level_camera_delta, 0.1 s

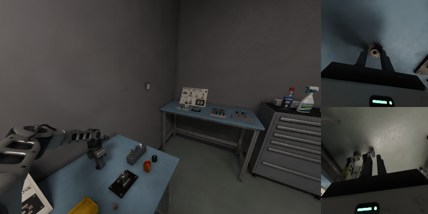R 401 353 9, 0 100 0, 87 0 -50, 14. L -373 545 505, 0 100 0, 86 0 -52, 35. Base. Camera 565, 0 33 94, 100 0 0

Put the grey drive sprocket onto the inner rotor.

R500500500 L501501500500500500499 B500500500
